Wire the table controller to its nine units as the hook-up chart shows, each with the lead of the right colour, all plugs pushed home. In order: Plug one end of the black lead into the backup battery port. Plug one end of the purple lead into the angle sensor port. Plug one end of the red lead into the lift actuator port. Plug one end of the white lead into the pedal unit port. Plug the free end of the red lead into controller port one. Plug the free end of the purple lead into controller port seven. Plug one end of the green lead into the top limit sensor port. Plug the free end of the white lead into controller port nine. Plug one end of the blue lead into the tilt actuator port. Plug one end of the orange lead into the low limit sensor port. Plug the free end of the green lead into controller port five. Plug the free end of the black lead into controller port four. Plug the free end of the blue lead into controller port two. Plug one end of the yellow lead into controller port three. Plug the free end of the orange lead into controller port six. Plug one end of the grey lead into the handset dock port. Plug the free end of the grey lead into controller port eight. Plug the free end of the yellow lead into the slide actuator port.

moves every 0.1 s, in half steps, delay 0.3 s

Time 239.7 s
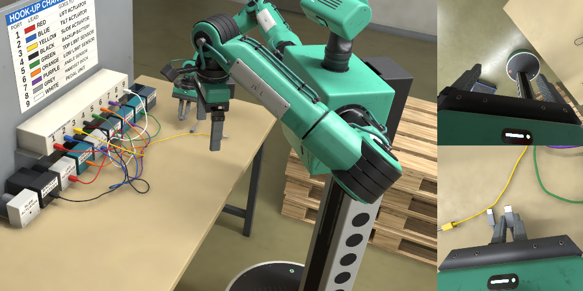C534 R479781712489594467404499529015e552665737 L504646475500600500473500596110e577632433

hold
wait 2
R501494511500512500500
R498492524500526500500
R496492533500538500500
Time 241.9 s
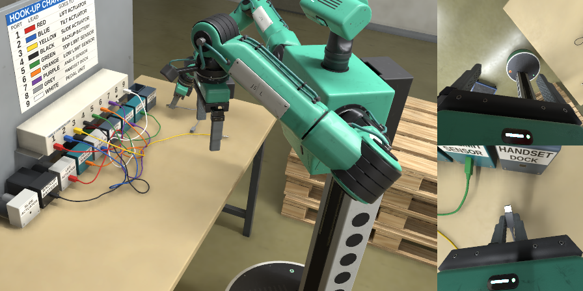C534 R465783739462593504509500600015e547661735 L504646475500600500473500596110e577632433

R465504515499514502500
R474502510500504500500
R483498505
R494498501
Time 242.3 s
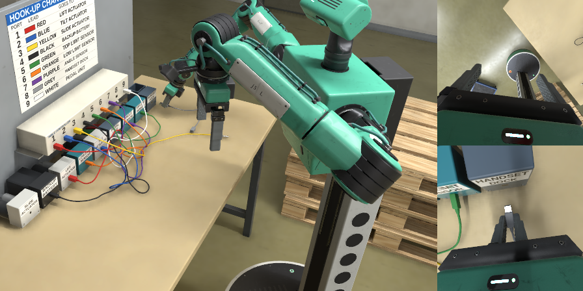C534 R456785744464592514536500593015e544671736 L504646475500600500473500596110e577632433

R500496500
hold
hold
R497498500
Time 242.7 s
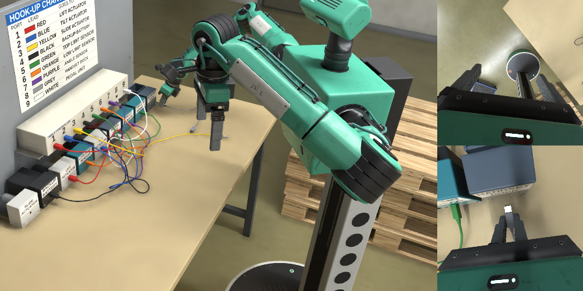C534 R453785745464592514536499593015e544674736 L505646475500600500473500596110e578632433

R492498504500502497500
R489498504
R490498502500500497500
R492496504
R490496502
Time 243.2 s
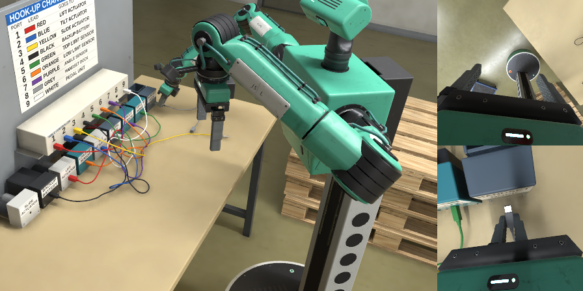C534 R451785746466593514537499593015e543676735 L505646475500600500473500596110e578632433

R490498502
R489498504
R485496506
R478494508
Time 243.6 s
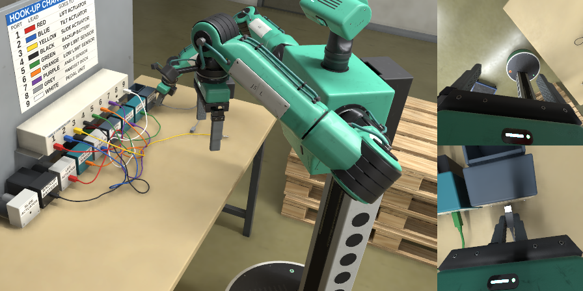C534 R449785747467593514537499593015e543678735 L504646475500600500473500596110e578632433

R482496506
R485496506
hold
hold
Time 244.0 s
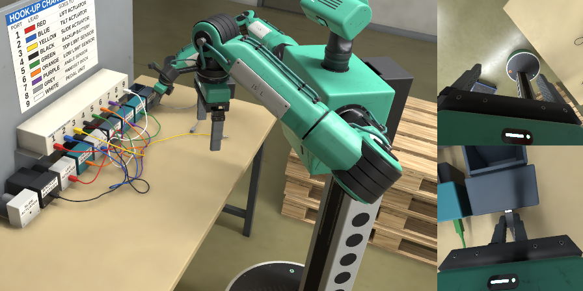C534 R446786748468594514537499593015e541682735 L505646475500600500473500596110e577632433

R499496502
R504496498
R507496498
hold
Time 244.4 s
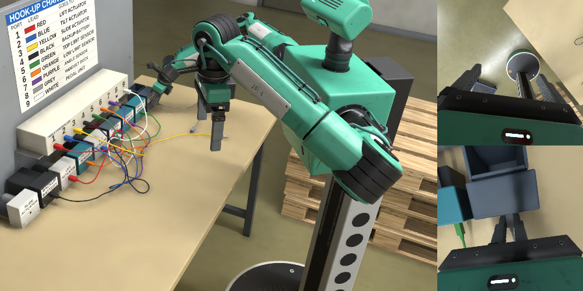C534 R445786748468594514537499593015e541683734 L505646474500600500473500596110e577632433

hold
R504496498500500500515
R504496498500500500513
hold
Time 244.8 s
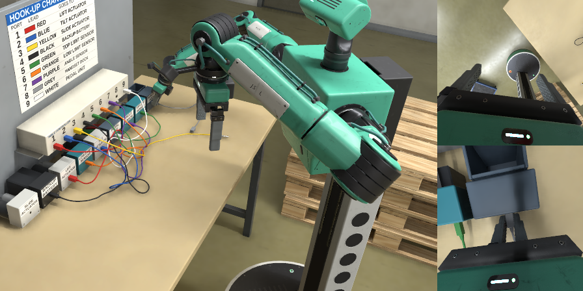C534 R445786748466593514537499593015e541682735 L504646475500600500473500596110e577632433

hold
R504494498
R511476496
R520458491500498500500
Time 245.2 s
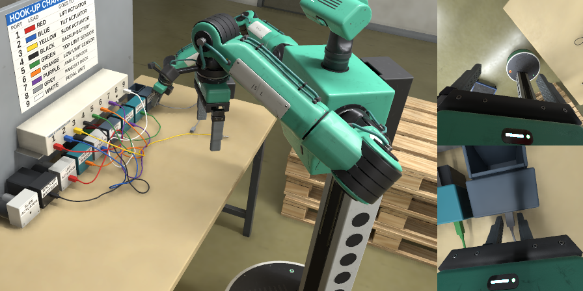C534 R446786748466593514537499593028e541682735 L505646475500600500473500596110e578632433

R538448479500482500500
R551448469500466500500
R553462463498454499500
R551482459497448500504e523454501
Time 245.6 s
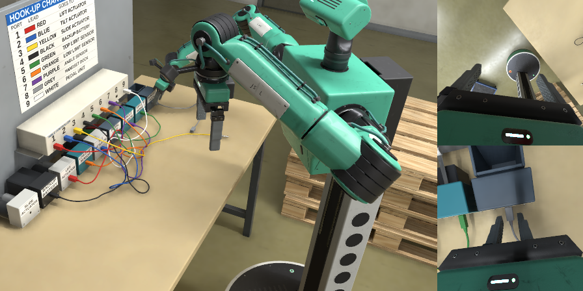C534 R449780747466593513534499594028e543676735 L504646475500600500473500596110e578632433

R551494459499446502500
R550494458500444500500
R550494458498444499500
R550496458498446499500
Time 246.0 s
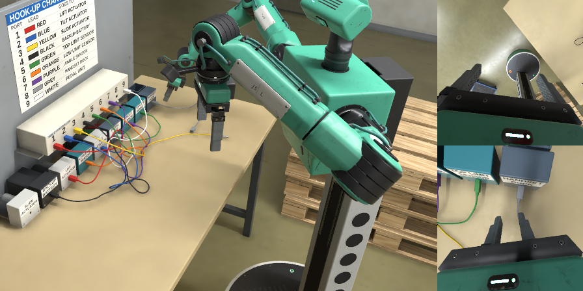C534 R461773737463593499494499600032e549658736 L505646474500600500473500596110e577633433

R550498458500446500500
R547502458500444500500
R547506458500444500500
R547510458500444500500
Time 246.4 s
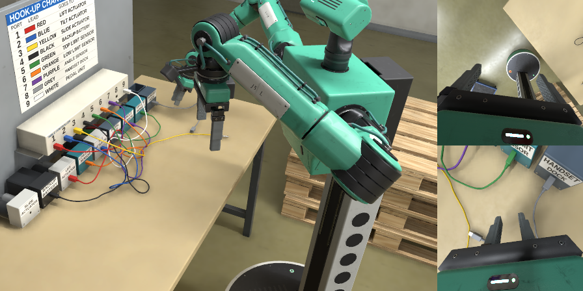C534 R470773730466593486459499591032e553655736 L505646475500600500473500596110e577632433

R545514457498446499500
R544516456498446499500
R543520457500446500500
R541522459500452500500
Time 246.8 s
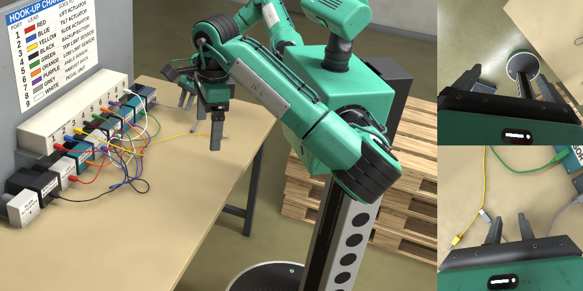C534 R480775720475593473425499566032e558656737 L505646475500600500473500596110e577632433

R535518464500466500500
R527514473500480500500
R516508487500490500500
R507500495
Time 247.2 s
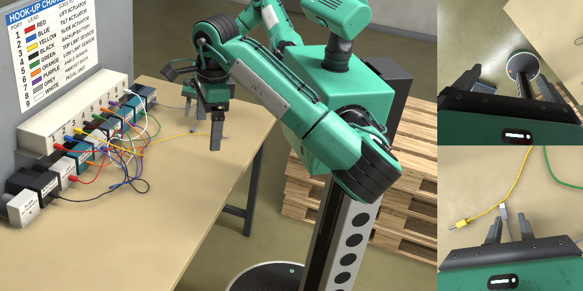C534 R489780711487593466406499533032e558659737 L504646475500600500473500596110e577632433

hold
hold
R500512500501502498500
R500528500503504500500
R500540500503504500500
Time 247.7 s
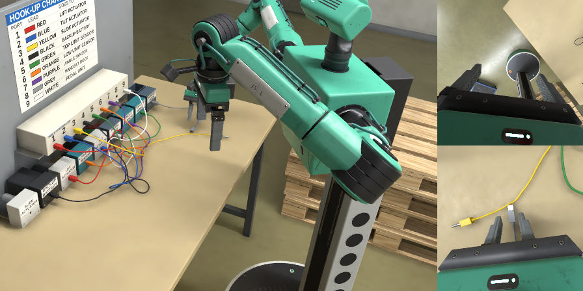C534 R492782708489593465404499527032e557659737 L504646475500600500473500596110e577632433

R500540500503504500500
R502532501
R503520500
hold
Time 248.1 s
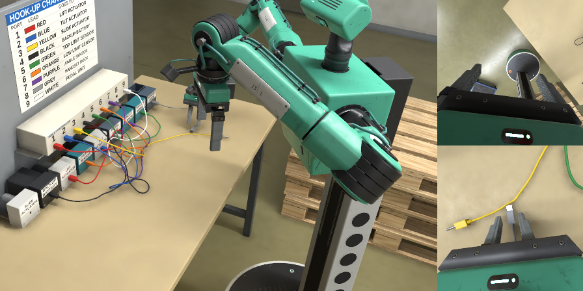C534 R491787709489594466404499529032e554663737 L505646474500600500473500596110e577632433

hold
hold
R503498500500502500468
hold
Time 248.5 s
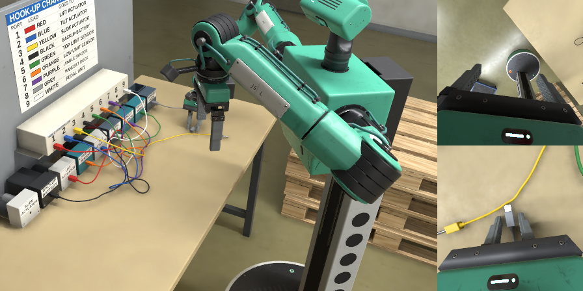C534 R491793709489594467405499530032e552666737 L504646475500600500473500596110e577632433

R501498498500500500500
hold
R500494500
R502478501
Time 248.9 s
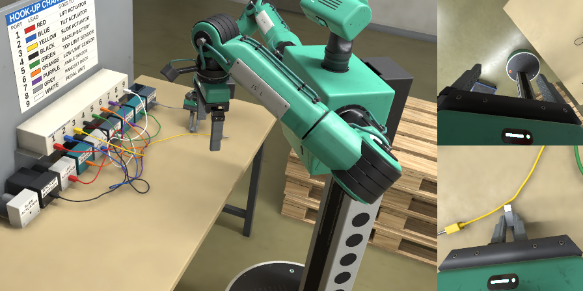C534 R491793709489594467405500531015e552666737 L504646475500600500473500596110e577632433

R503460500
R504448498
R503448497
R501466498
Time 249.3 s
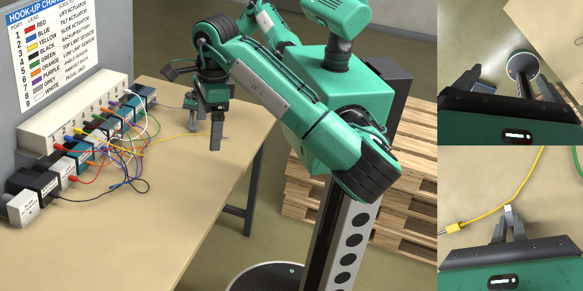C534 R491790709489594467405499531015e554663737 L504646475500600500473500596110e577632433

hold
hold
hold
hold
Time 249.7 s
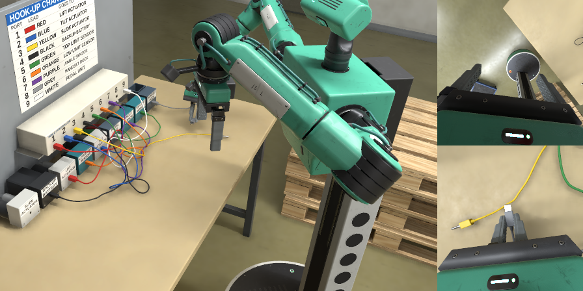C534 R491781708489594467405499530015e557659737 L505646474500600500473500596110e577632433

hold
R495478491500508500500
R487456481500518500500
R480440474500530500500
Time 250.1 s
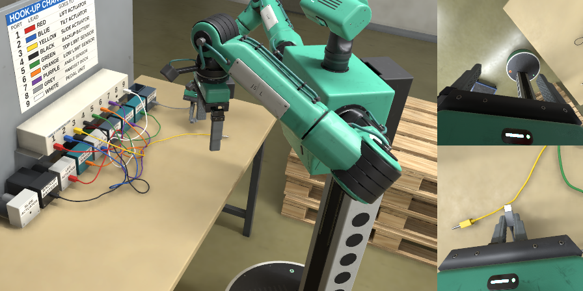C534 R491781709489594467405500530015e557659737 L504646475500600500473500596110e577632433

R476432470499540502500
R471434466499546502500
R467438465499548502500
R462442464498550499500
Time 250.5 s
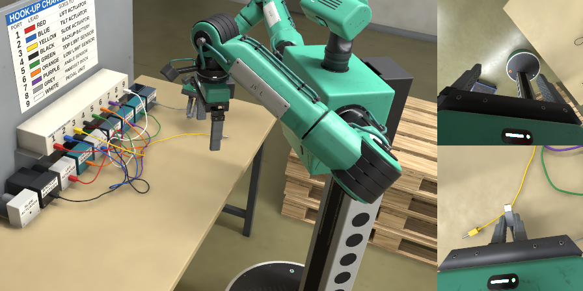C534 R487770704482594470414500551015e560651736 L504646475500600500473500596110e577632433

R458448463498550499500
R455452460499550502500
R450458460499550502500
R448462460499550502500
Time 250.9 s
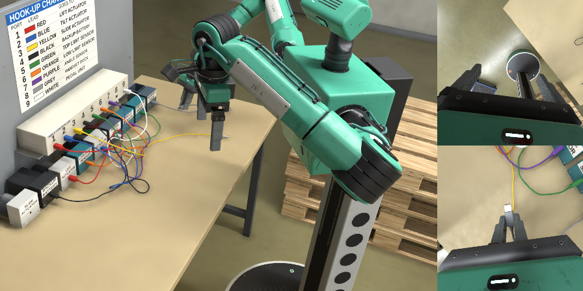C534 R478757696473594479438500579015e558644734 L505646474500600500473500596110e577632433

R444464462499550502500
R438470468500548500500
R432476476500550500500
R430484487500550503500
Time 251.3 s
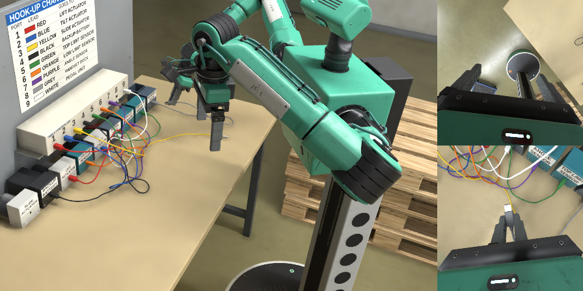C534 R466749687466593490472500596015e553649734 L505646474500600500473500596110e577632433

R431492496500550503500
R427502505500548503500
R420508512502546501500
R415514518502534501500
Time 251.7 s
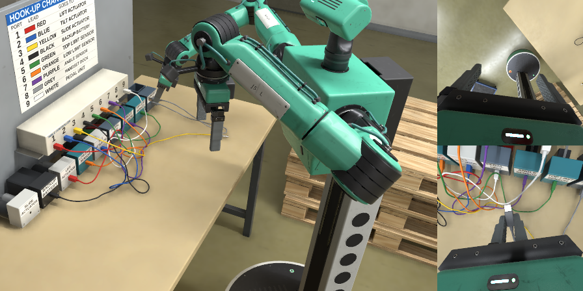C534 R452745684464593502505500600015e546665736 L504646474500600500473500596110e577632433

R418518521502520501500
R438516519502510501500
R457510514
R476506511
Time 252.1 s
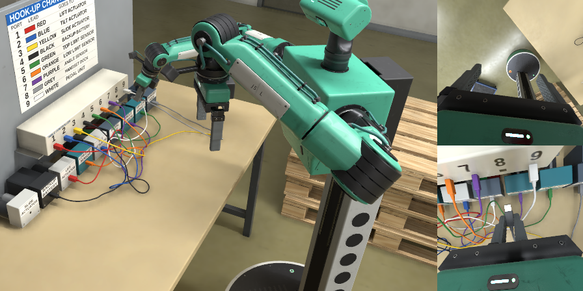C534 R434748688466593512535501594015e534693730 L504646475500600500473500596110e577632433

R486502507
R494500501
hold
hold
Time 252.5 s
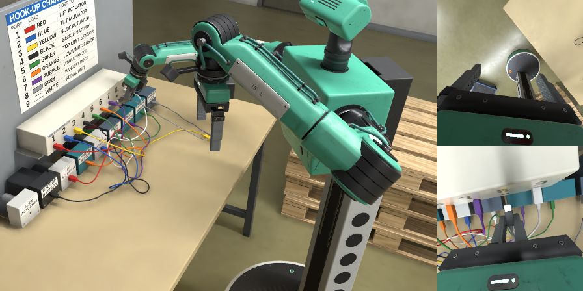C534 R425750691466593513537500593015e528702725 L505646475500600500473500596110e578632433

hold
hold
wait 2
R503498503
hold
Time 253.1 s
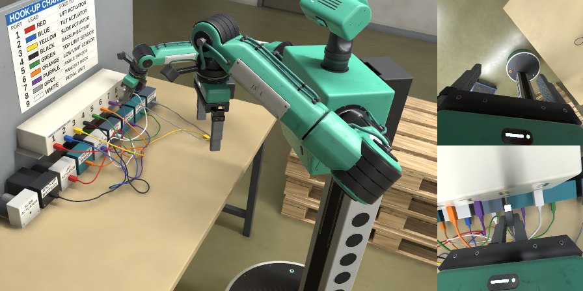C534 R424750691466593513537500593015e527702724 L505646474500600500473500596110e578632433

hold
hold
R494498501498500499500
R487498503497500497500
R487496503
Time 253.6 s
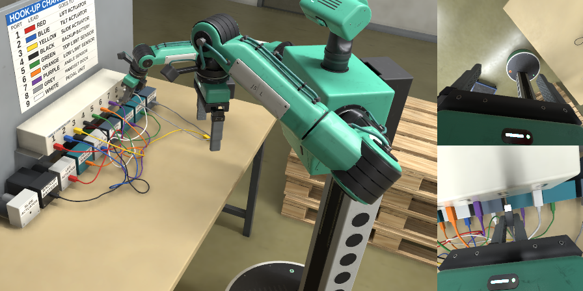C534 R424751691466593513537500593015e527702725 L505646475500600500473500596110e578632433

R489498504
R491498505
R491496505
R485496506
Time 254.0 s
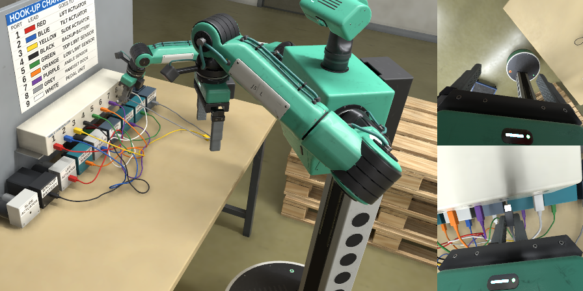C534 R422751692467594512537501593015e525703723 L504646474500600500473500596110e578632433

R479496506
R482496506
R486496507
hold
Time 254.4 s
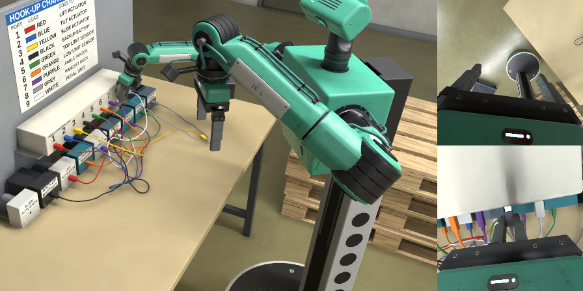C534 R419751693467594512537501593015e523705721 L505646475500600500473500596110e578632433

hold
R499496502
R504496498
R506496499
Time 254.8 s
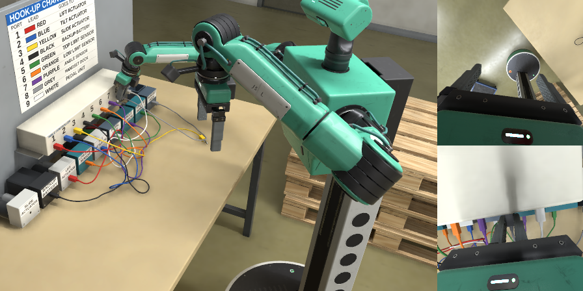C534 R417751694468594512537501593015e522706720 L505646474500600500473500596110e577632433

hold
hold
R504496498
hold
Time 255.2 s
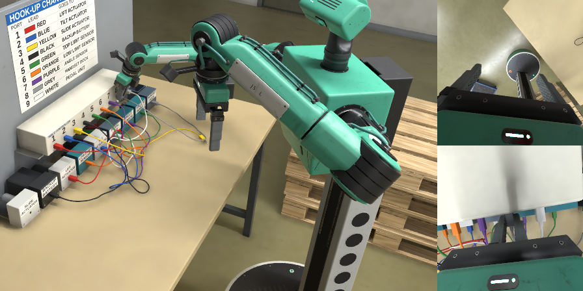C534 R417751694467594512537501593015e523705721 L504646475500600500473500596110e577632433

R504496498500500500514
R504496498500500500513
hold
hold
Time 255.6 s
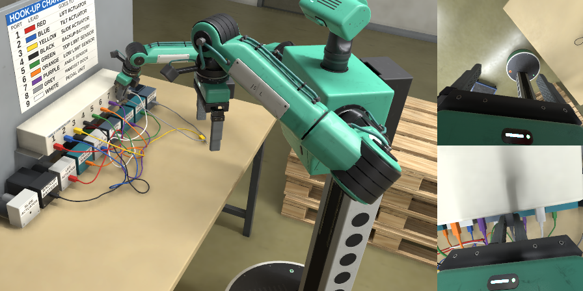C534 R417751694467594512537501593015e523705721 L504646475500600500473500596110e578632433

R507488498
R517468495
R537452489498496499500
R562446484498488499500
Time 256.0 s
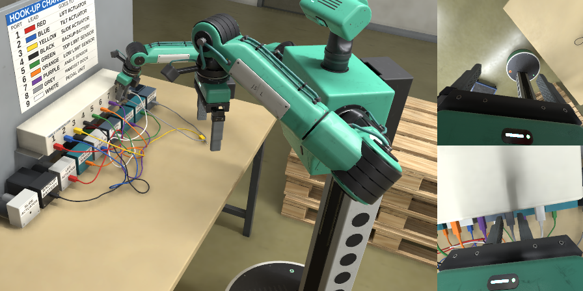C534 R418750693467594512537501593028e523705721 L505646474500600500473500596110e578632433

R578458484500474497500
R582480485498456493500
R580496488498446490490
R576502490499444492500
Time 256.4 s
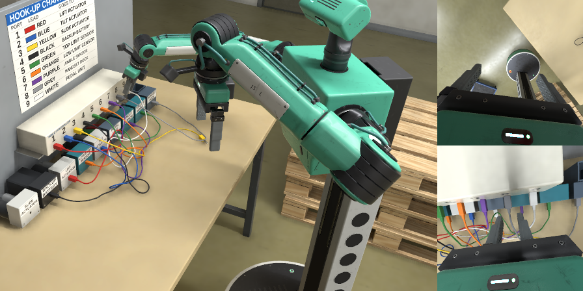C534 R427741691467594509531501595028e528699726 L504646475500600500473500596110e578632433

R574504488499442492500
R576506490502442491500
R574510491502442491500
R573514493502442491500e523442501
